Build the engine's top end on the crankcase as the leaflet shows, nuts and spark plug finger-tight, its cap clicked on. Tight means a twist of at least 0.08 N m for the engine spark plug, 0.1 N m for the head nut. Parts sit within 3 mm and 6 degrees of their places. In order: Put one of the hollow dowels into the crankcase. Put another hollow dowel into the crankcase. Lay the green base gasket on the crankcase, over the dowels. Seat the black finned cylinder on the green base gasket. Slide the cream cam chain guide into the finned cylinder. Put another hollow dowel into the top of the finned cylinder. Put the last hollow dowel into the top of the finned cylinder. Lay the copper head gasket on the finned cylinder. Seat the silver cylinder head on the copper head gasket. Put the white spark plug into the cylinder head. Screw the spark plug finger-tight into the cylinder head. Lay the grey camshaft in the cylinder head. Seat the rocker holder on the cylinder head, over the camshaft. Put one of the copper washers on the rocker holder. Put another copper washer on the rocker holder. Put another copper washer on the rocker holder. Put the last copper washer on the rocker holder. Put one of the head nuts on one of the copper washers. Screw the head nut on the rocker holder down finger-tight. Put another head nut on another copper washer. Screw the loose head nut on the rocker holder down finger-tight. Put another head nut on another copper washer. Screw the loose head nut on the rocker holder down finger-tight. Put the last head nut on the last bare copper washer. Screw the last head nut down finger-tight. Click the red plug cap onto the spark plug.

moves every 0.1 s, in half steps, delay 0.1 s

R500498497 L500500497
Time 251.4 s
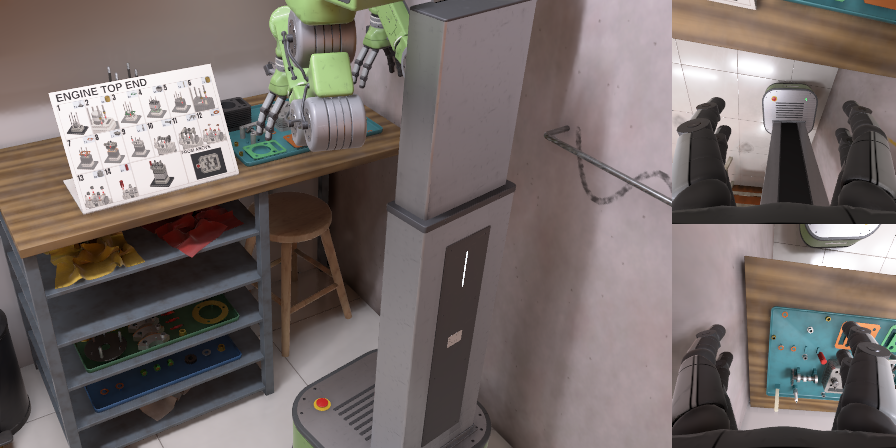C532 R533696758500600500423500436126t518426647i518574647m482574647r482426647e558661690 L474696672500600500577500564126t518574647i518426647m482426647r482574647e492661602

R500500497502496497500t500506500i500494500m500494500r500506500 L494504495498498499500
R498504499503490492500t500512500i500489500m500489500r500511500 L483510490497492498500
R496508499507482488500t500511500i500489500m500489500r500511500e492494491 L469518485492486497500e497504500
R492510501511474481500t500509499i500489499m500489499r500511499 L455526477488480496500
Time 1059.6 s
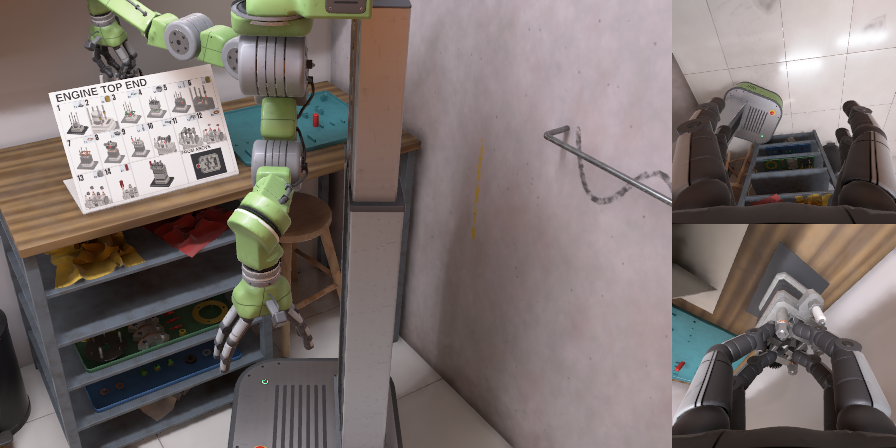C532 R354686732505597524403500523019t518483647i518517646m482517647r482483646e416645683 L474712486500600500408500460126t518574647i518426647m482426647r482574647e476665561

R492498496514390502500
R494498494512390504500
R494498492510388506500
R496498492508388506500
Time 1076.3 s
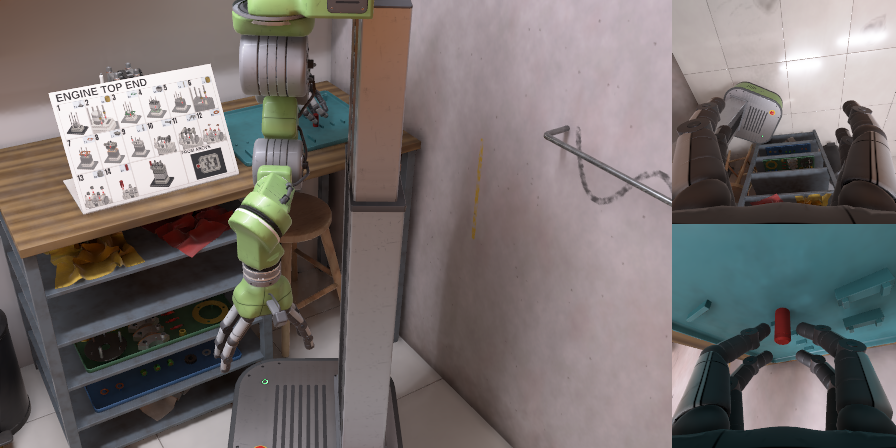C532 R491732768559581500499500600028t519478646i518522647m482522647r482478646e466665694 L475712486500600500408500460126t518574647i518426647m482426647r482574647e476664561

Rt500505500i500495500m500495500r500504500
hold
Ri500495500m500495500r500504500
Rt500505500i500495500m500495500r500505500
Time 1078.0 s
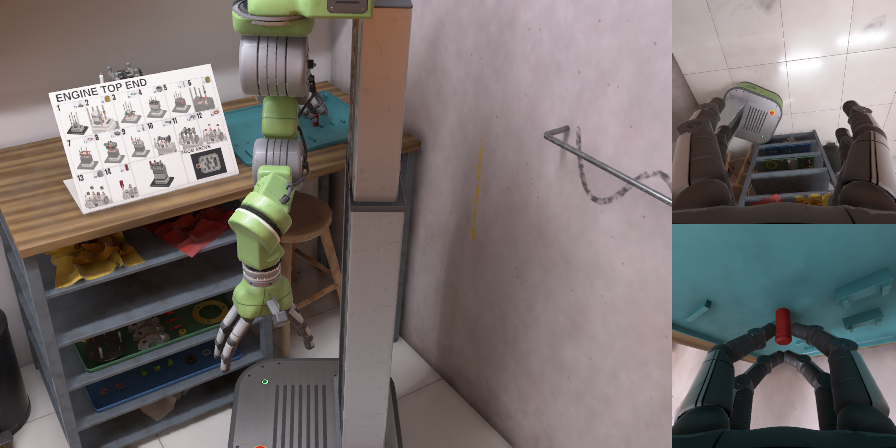C532 R491732768559581501499500600012t519486646i518514646m482504646r482495645e466665694 L475712486500600500408500460126t518574647i518426647m482426647r482574647e476664561

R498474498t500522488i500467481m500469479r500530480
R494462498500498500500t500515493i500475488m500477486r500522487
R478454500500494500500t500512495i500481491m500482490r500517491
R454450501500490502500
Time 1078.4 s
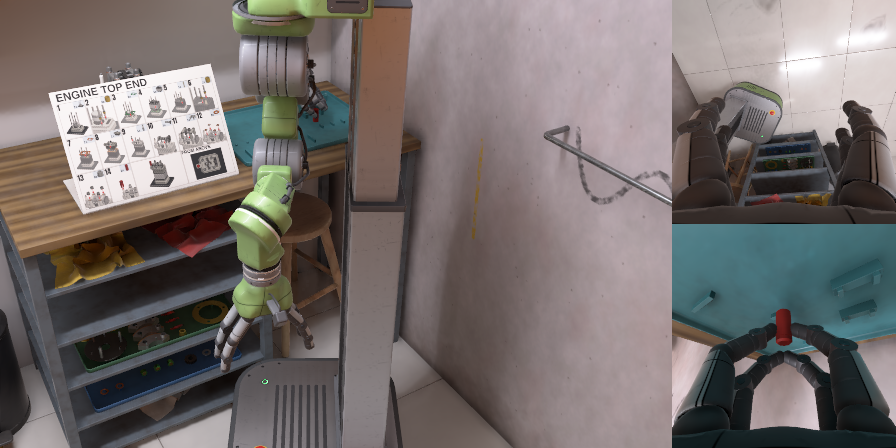C532 R491727769559581501498500600011t519487646i518514646m482504646r482495645e466663693 L475712486500600500408500460126t518574647i518426647m482426647r482574647e476664561

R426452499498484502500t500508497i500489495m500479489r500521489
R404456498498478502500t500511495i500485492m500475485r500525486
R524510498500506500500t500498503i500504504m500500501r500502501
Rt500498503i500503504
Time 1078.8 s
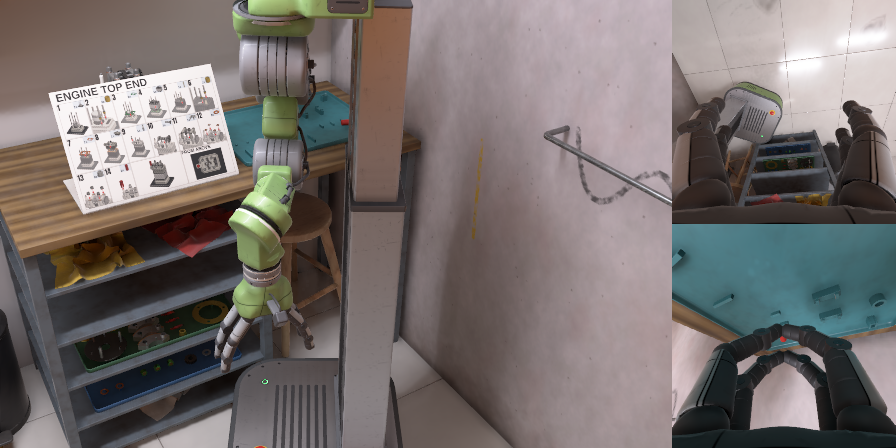C532 R476717769557582508486500599000t519493643i518504642m482505646r482494645e462660690 L475712486500600500408500460126t518574647i518426647m482426647r482574647e476664561

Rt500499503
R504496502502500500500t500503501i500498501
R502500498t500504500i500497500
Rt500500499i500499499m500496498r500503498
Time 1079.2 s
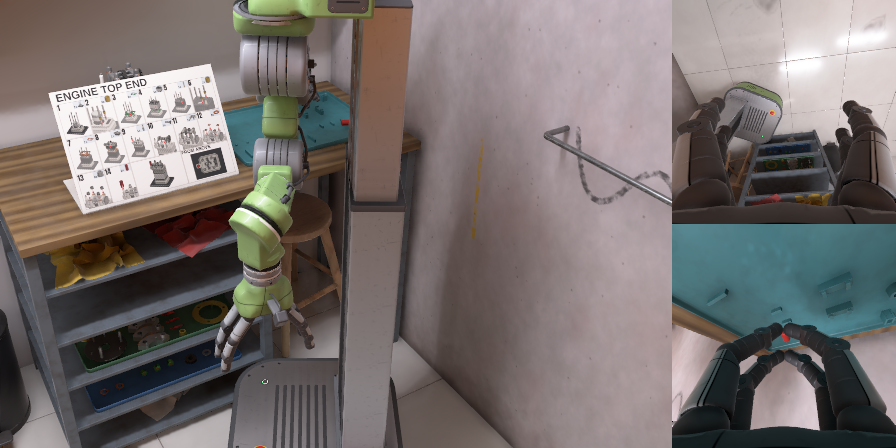C532 R485721769558582504493500600000t519492647i518507646m482507648r482493647e464661691 L475711486500600500408500460126t518574647i518426647m482426647r482574647e476664561

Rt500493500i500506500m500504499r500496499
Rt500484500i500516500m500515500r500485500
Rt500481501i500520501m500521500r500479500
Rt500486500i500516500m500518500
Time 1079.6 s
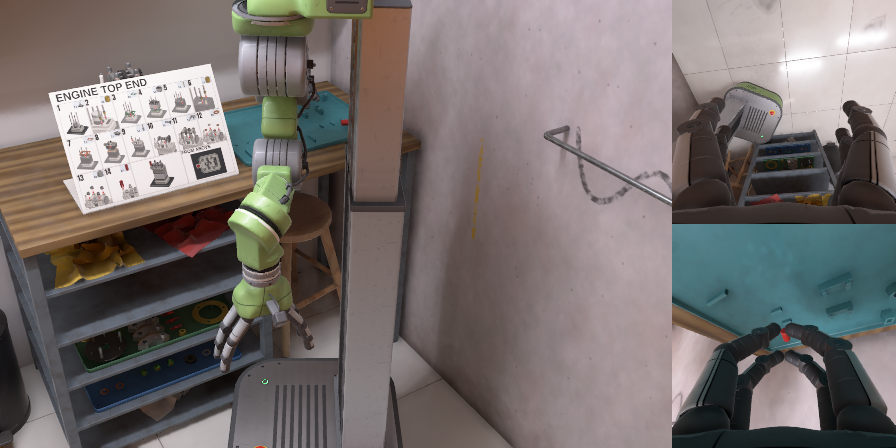C532 R484721769558581504493500600009t519486647i518512646m482510647r482490647e464662691 L475712486500600500408500460126t518574647i518426647m482426647r482574647e476664561

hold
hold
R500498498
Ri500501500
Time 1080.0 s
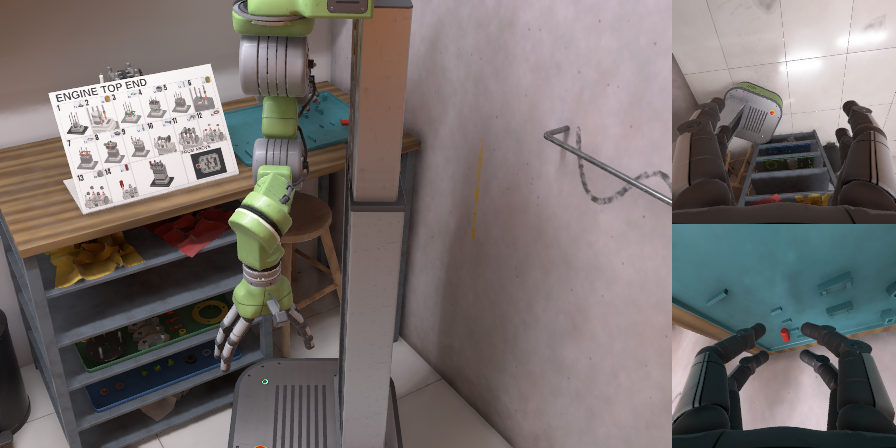C532 R485721769558581504493500600039t519473647i518527646m482528647r482472647e464662691 L475712486500600500408500460126t518574647i518426647m482426647r482574647e476664561

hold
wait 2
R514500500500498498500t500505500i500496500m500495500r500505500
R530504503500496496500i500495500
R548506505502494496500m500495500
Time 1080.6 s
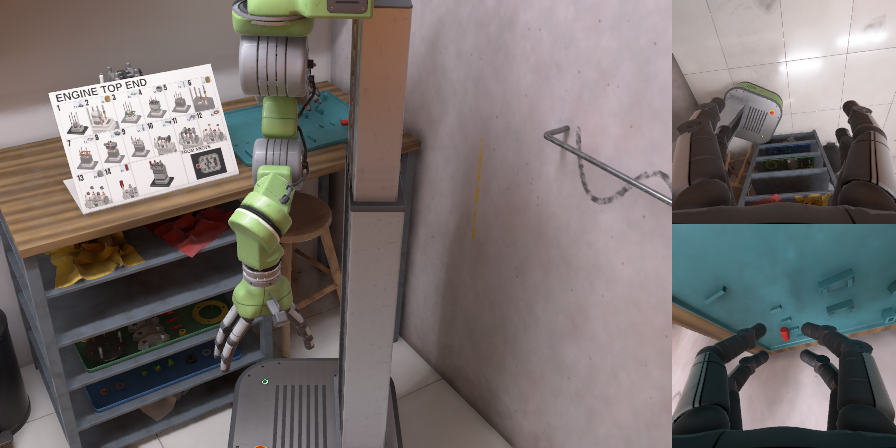C532 R486721769559581505492500600036t519475647i518526646m482526647r482474647e464662691 L475712486500600500408500460126t518574647i518426647m482426647r482574647e476664561

R562504505502492494500t500506498i500492498m500492498r500508498
R580498504502490490500t500501500i500499500m500499500r500501500
R592490504502488486500t500499500
R592482504502486486500i500502501
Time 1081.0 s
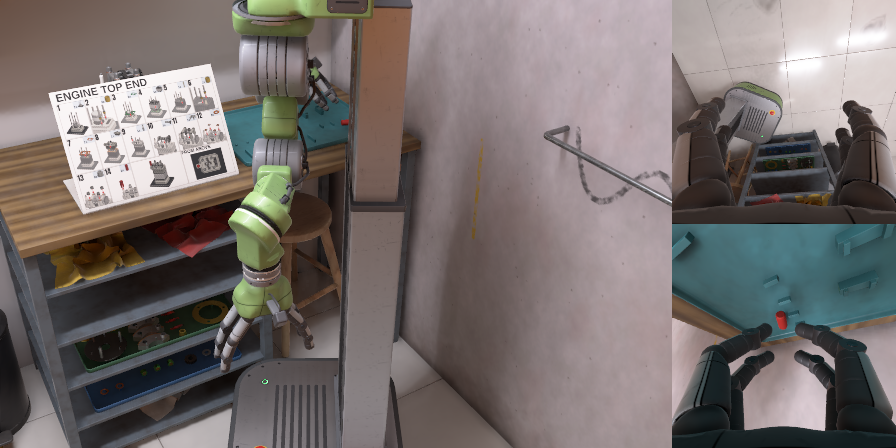C532 R501721771563578509486500599026t519479646i518521646m482521646r482479646e468664689 L475712486500600500408500460126t518574647i518426647m482426647r482574647e476664561

R580482504504488486500
R554504503504492490500
R528526501502494494500
R510536502
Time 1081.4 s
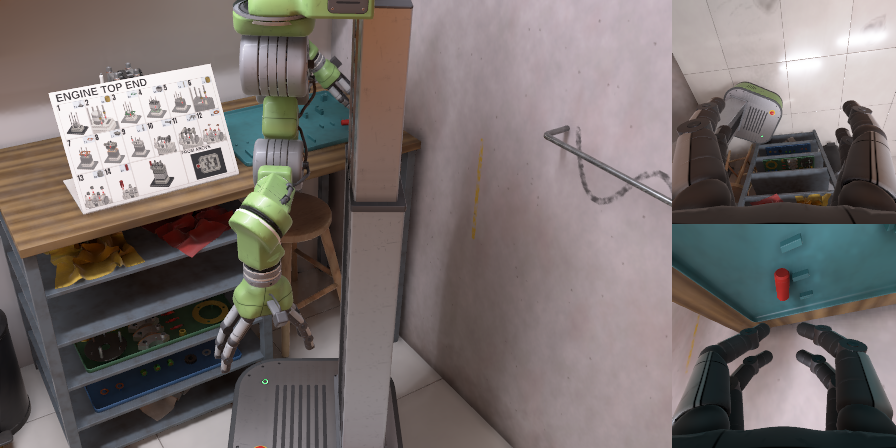C532 R516721772567572514479500598029t519477647i518522646m482522647r482478647e473667686 L475712486500600500408500460126t518574647i518426647m482426647r482574647e476664561

R502532502
R500524500
R500516498
hold
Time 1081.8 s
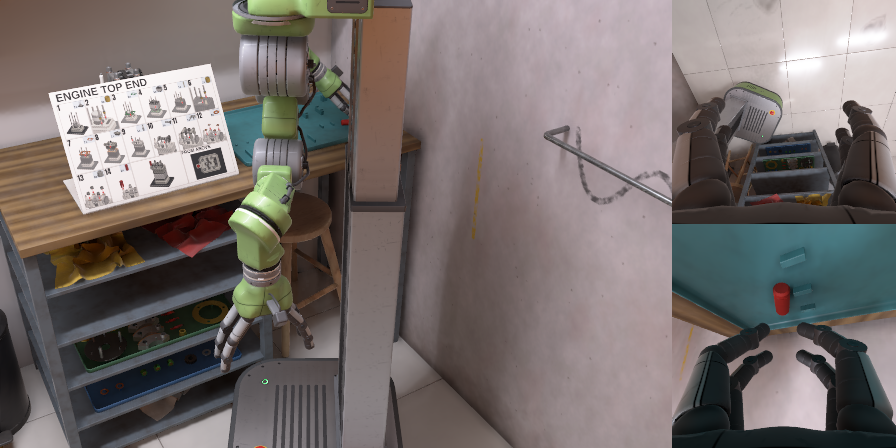C532 R516727773568572515478500598029t519477647i518522646m482522647r482478647e473669687 L475712486500600500408500460126t518574647i518426647m482426647r482574647e476664561

hold
hold
hold
R500500498
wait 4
R500510498
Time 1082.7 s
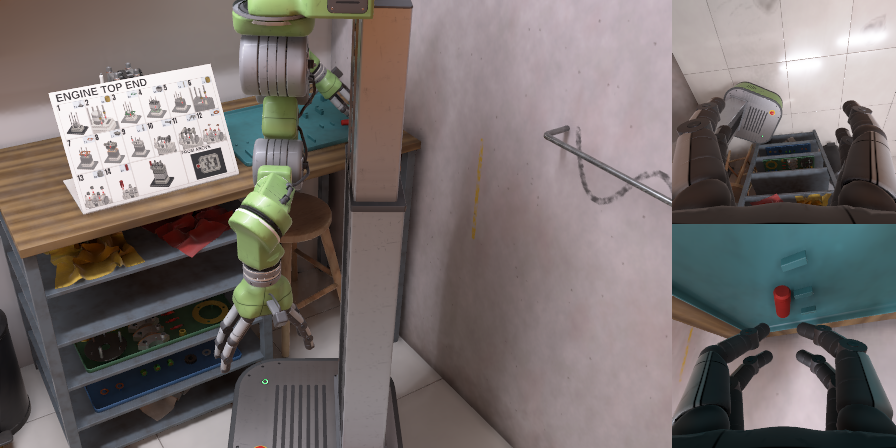C532 R516728772568572515478500598029t519477647i518522646m482522647r482478647e473669687 L475712486500600500408500460126t518574647i518426647m482426647r482574647e476664561

R498524498
R500530500
R500528500
R500522498
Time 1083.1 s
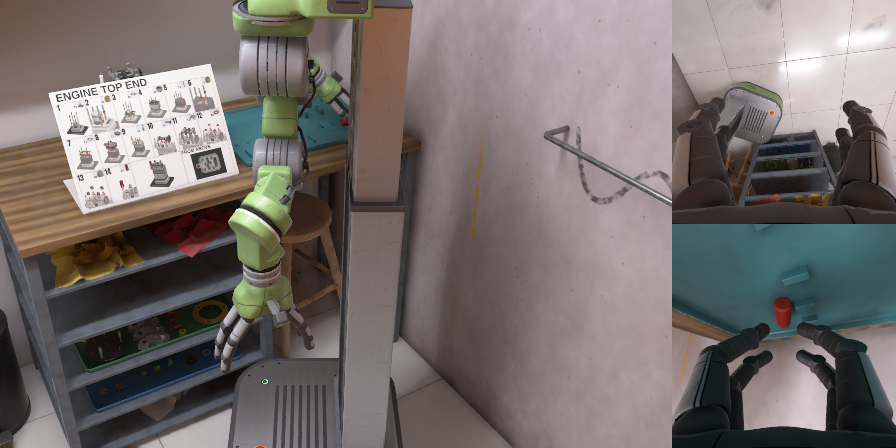C532 R516732772568572515478500598029t519477647i518522646m482522647r482478647e473670688 L475712486500600500408500460126t518574647i518426647m482426647r482574647e476664561

R500514498
hold
hold
R500500498
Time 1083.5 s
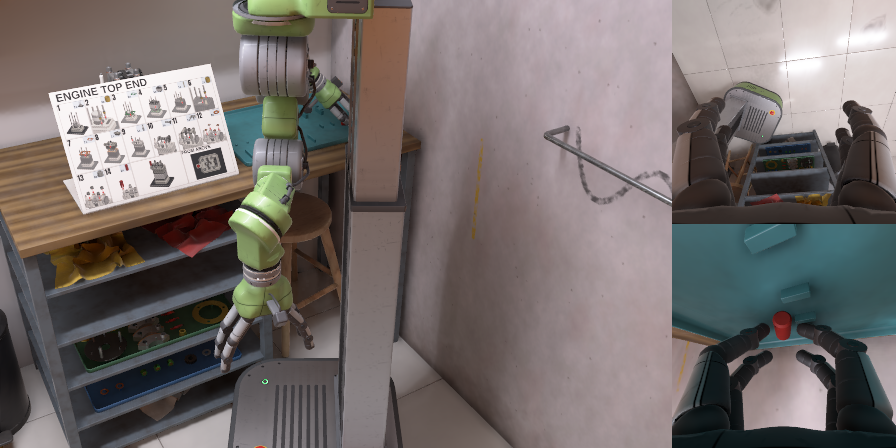C532 R516735772568572515478500598029t519477646i518522646m482522647r482478647e473671688 L475712486500600500408500460126t518574647i518426647m482426647r482574647e476664561

hold
Rt500502500i500498500m500497500r500503500
Rt500505500i500495500m500495500r500505500
Rm500495500r500505500
Rt500505500i500495500m500495500r500505500
Rt500505500i500495500m500495500r500505500
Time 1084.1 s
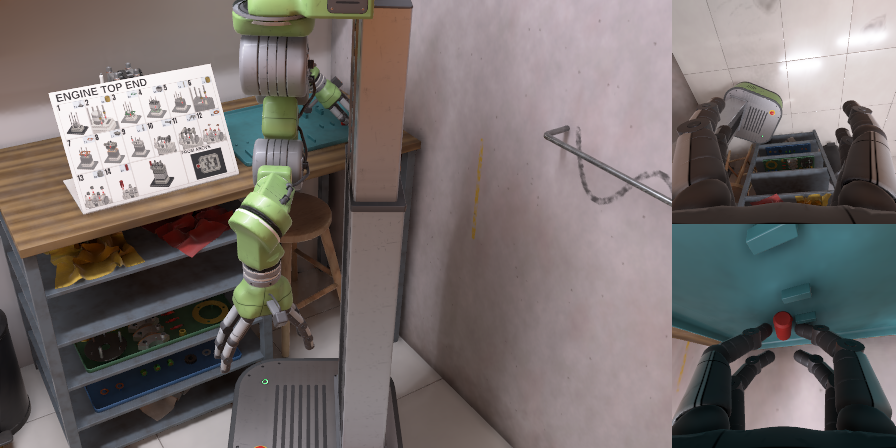C532 R516735772568572515478500598022t519481646i518519647m482519647r482481647e473671688 L475712486500600500408500460126t518574647i518426647m482426647r482574647e476664561

Rt500505500i500495500m500495500r500505500
Rt500505500i500495500m500494500r500506500
Rt500499500i500499500m500494500r500506500
Rt500499500m500494500r500506500
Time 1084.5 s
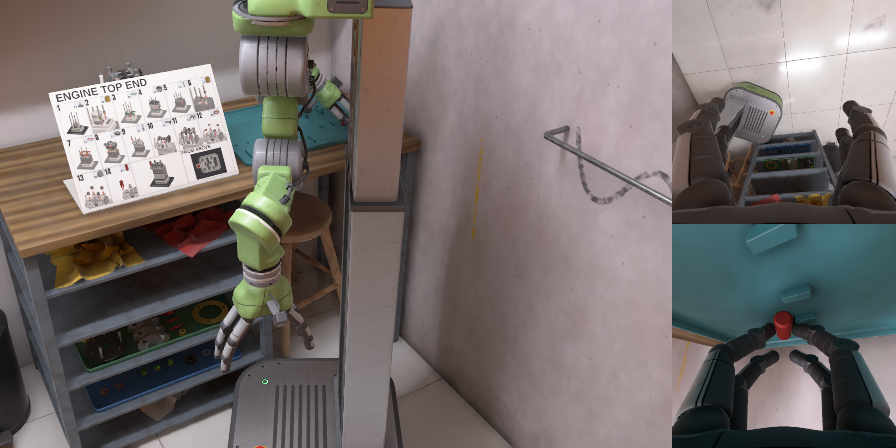C532 R516735772568572515478500598015t518485647i518516647m482513647r482487647e473671688 L475712486500600500408500460126t518574647i518426647m482426647r482574647e476664561

Rm500494500r500506500
Rt500501499i500498499m500497499r500503499
Rt500507498i500491497m500493497r500507497
Rt500512496i500484494m500487493r500513493
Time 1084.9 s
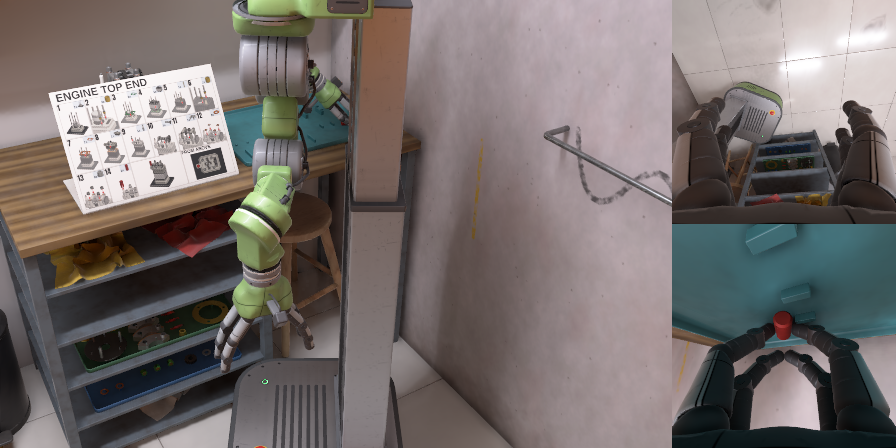C532 R516735772568572515478500598016t518484647i518516647m482507647r482493647e473671688 L475712486500600500408500460126t518574647i518426647m482426647r482574647e476664561

Rt500515494i500479491m500482490r500518490
Rt500512495i500482492m500485492r500515492
R500498500t500508497i500488496m500491496r500509496
R500496500t500505498i500491497m500494497r500506497
R500494500
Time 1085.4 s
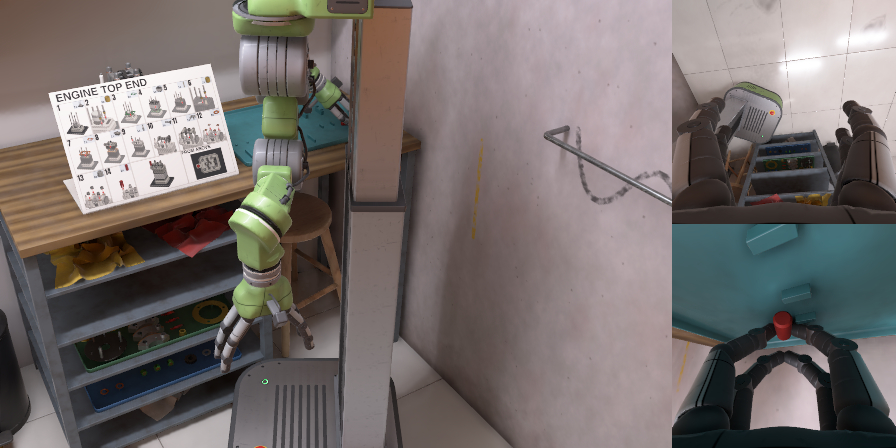C532 R516735772568572515478500598012t518486646i518514646m482505645r482495645e473671688 L475712486500600500408500460126t518574647i518426647m482426647r482574647e476664561

R500492498
R500490498
R500488498
R500488498
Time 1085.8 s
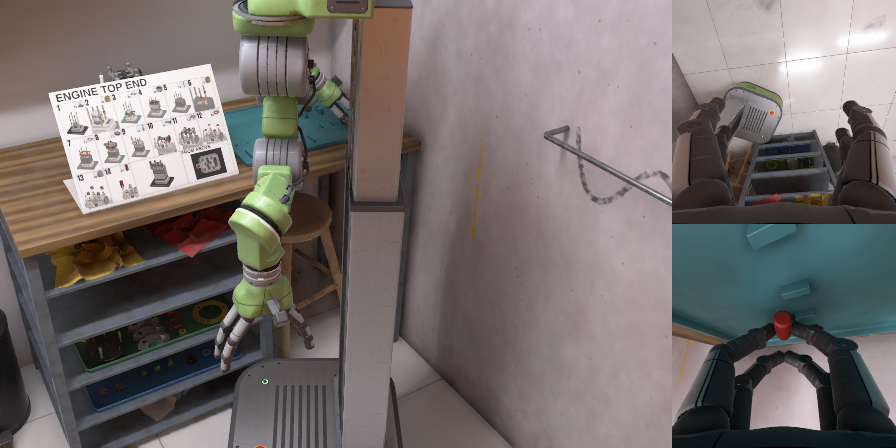C532 R516734772568572515478500598013t518485647i518514647m482506645r482494645e473671688 L475712486500600500408500460126t518574647i518426647m482426647r482574647e476664561

R500492498
hold
hold
R500484500
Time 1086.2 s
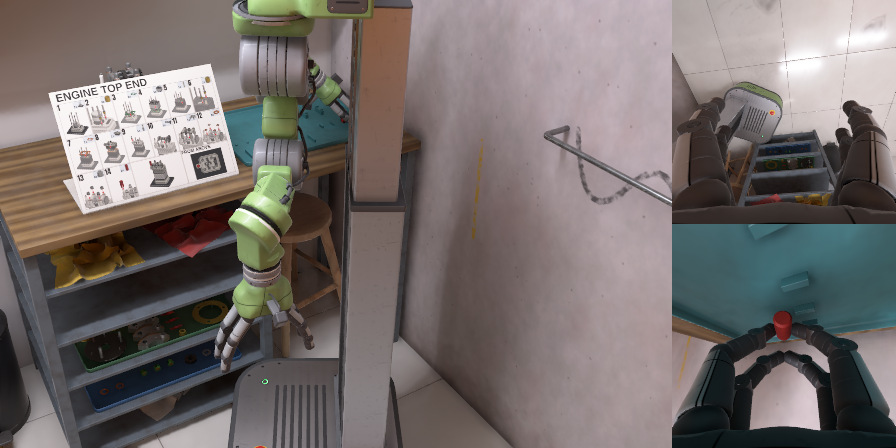C532 R516732772568572515478500598013t518485647i518514647m482506645r482494645e473670687 L475712486500600500408500460126t518574647i518426647m482426647r482574647e476664561

R498468500
R488452500496496500500
R470448501490488502500
R436464507478472502500t500507497i500490496m500493497r500507497
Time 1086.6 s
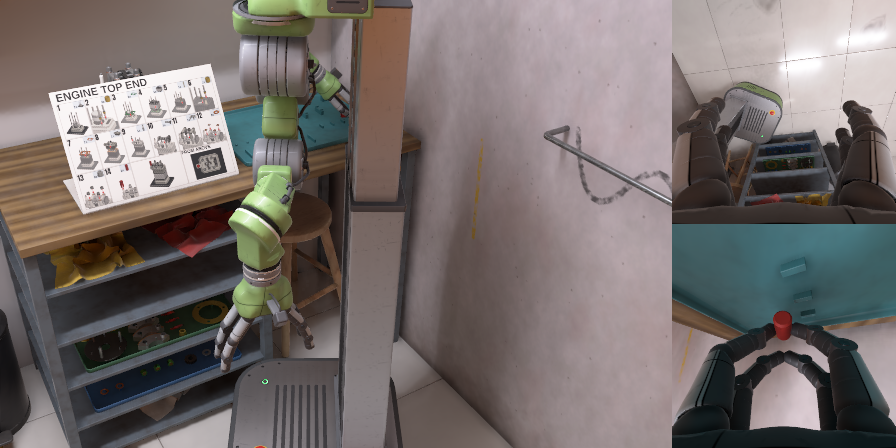C532 R515727773568572515477501597013t518485647i518514647m482506645r482494645e473669687 L475712486500600500408500460126t518574647i518426647m482426647r482574647e476664561

R406488514468458503500t500508497i500488495m500491496r500509496
R388500518462448501500t500510496i500486494m500489495r500511495
R380502520462442499500t500511495i500484493m500487493r500513493
R376500518462438497500t500512494i500482492m500485492r500515492
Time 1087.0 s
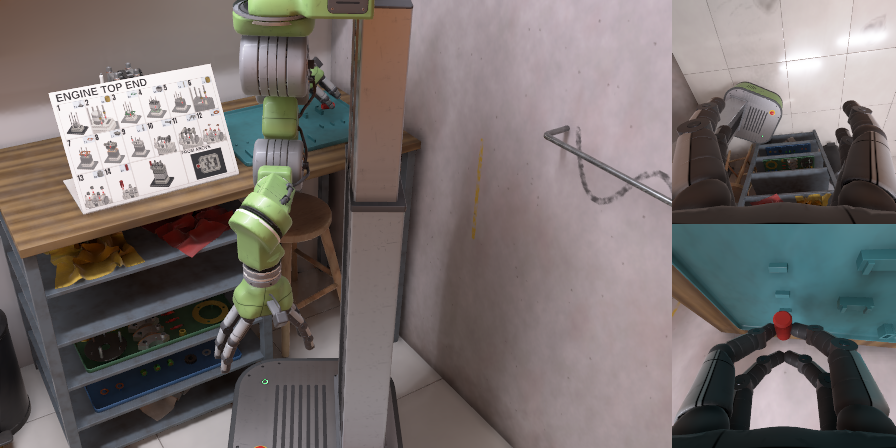C532 R497723775562576518451519585013t518486646i518514646m482506645r482494645e468666688 L475712486500600500408500460126t518574647i518426647m482426647r482574647e476664561

R376494516462436493500t500514494i500480491m500483491r500517491
R378488514464436491500
R380482512466436489500t500513495
R382474512468434485500m500484492r500516492
